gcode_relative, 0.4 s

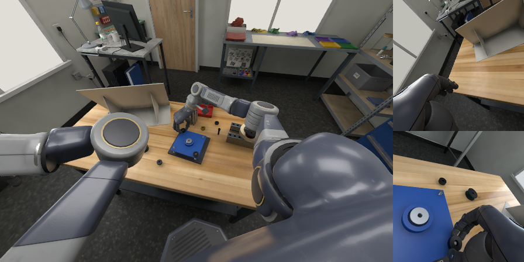R 567 -219 865, 0 0 -100, 3 100 0, 20, tips 15 28 124, 24 63 125, 7 64 125, -10 43 56, -22 42 51. L 467 274 1120, 0 0 -100, -100 -1 0, 96, tips 15 12 123, 21 -106 124, 4 -106 125, -13 -107 122, -28 -104 102. Base. Head -30 50. Camera 101 -40 1437, 56 -32 -76, -50 -87 0

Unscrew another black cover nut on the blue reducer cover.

T1 G91 G1 X0.4 Y0.7 Z0.4 A0.5 B-0.2 C36.2 S5.7
T2 G91 G1 X0.3 Y0.4 Z-0.2
